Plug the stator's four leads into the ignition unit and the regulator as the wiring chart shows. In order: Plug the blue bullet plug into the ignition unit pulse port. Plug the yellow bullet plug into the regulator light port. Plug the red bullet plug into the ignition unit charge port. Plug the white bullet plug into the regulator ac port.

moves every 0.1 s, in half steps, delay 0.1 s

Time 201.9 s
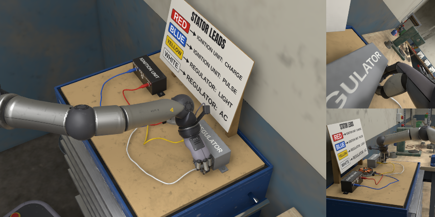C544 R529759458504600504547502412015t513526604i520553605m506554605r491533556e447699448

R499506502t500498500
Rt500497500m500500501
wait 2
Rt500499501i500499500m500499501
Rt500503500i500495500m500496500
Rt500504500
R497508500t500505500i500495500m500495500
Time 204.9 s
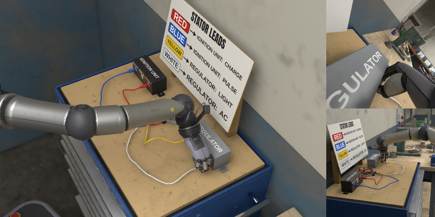C544 R529759458504600505547502412006t512529604i520547605m505547605r491535547e447699448

R488490493500498500500i499492497m500493497
R489486494
R488484496500498500500t502517494
R491484495
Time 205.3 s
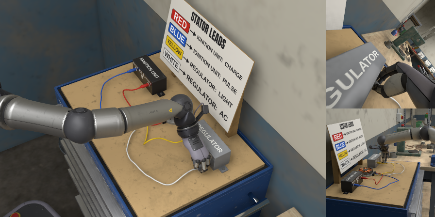C544 R528758457504600505548502412006t512529604i520547605m505548605r491536546e446699446

R492484497
R494484495
R495482496
R495482496
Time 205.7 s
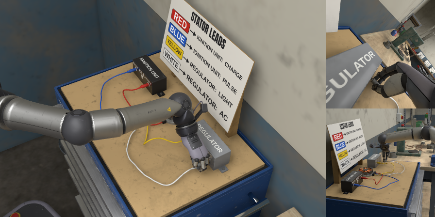C544 R527755456504600505548502412006t512529604i520547605m506548605r491536546e445699444

R497482498
R497484498
R497488498
R498490499
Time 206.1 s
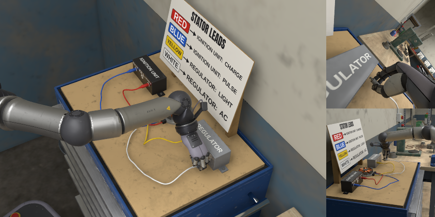C544 R527753456504600504548502412006t512529604i520547605m506548605r491536546e444698443

hold
hold
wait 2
R499498502
R500498503
